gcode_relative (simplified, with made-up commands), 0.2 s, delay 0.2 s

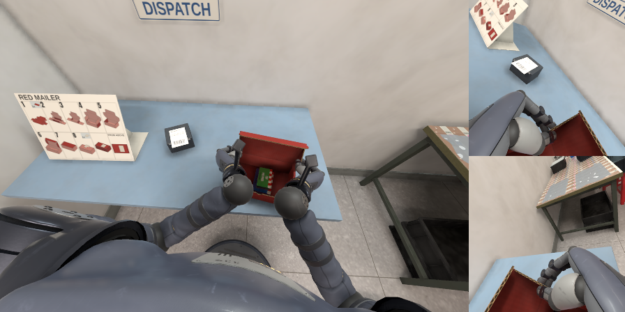R 454 -134 986, 85 24 -47, 16 -97 -20, 0, tips 17 39 124, 23 52 125, 8 53 125, -10 43 56, -22 42 51. L 459 91 988, 84 -28 -46, -21 -96 20, 0, tips 15 -38 124, 22 -51 126, 6 -52 125, -10 -43 56, -22 -42 51. Base. Camera 120 17 1439, 56 14 -82, 24 -97 0

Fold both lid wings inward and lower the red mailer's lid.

T1 G91 G1 X-9.3 Y-0.1 Z-8.8 A0.1 B-3.8 C0.3 S0.0
T1 M100 (middle) 0.8 1.1 0.7
T2 G91 G1 X-8.9 Y0.2 Z-8.0 A-0.4 B-3.6 C-0.3 S0.3
T2 M100 (index) -0.7 0.3 0.9
T2 M100 (middle) 0.9 -1.2 0.2
